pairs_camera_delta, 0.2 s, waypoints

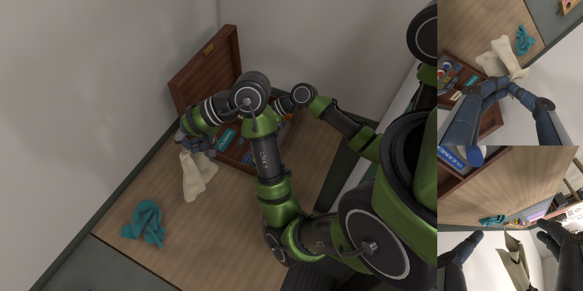R 112 9 1004, -49 87 6, 64 40 -65, 89, tips 0 -54 145, 12 52 147, -12 52 146. L -70 -1 750, -29 43 85, -94 4 -34, 0, tips 0 3 145, 12 -9 146, -12 -10 145. Base. Camera 983, -3 -61 -79

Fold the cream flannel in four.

R: position x=+0 y=-2 z=+1 rotation rx=+0.9 ry=-0.3 rz=+0.2 grip=-24 thumb thumb_x=+0 thumb_y=+14 thumb_z=+0 index index_x=+0 index_y=-12 index_z=-1 middle middle_x=+0 middle_y=-13 middle_z=+0 | L: position x=+2 y=-2 z=+5 rotation rx=-0.3 ry=+3.4 rz=+2.3 thumb thumb_x=+0 thumb_y=-5 thumb_z=-3 index index_x=+0 index_y=+6 index_z=-2 middle middle_x=+0 middle_y=+2 middle_z=+0 | base forward=+0 left=+0 turn_left=+0.0
